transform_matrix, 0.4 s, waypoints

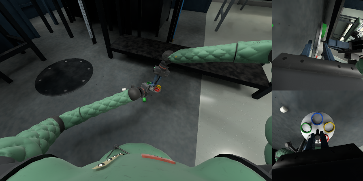R 697 -159 203, -27 31 -91, -5 -95 -30, 17. L 664 -125 174, 61 -68 -40, 27 -30 91, 38. Base. Head 0 52. Camera 129 -1 826, 61 0 -79, 0 -100 0
right matrix: 0.962 -0.050 -0.269 0.697 0.037 -0.951 0.307 -0.159 -0.271 -0.305 -0.913 0.203; gripper: 0.017
left matrix: 0.745 0.267 0.612 0.664 0.667 -0.303 -0.680 -0.125 0.004 0.915 -0.404 0.174; gripper: 0.038
base: 0.000 0.000 0.000
head: -0.002 0.909

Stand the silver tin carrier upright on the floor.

right matrix: 0.962 -0.049 -0.269 0.696 0.037 -0.951 0.307 -0.159 -0.271 -0.305 -0.913 0.204; gripper: 0.001
left matrix: 0.744 0.266 0.613 0.652 0.668 -0.302 -0.680 -0.112 0.004 0.916 -0.402 0.182
head: -0.003 0.910
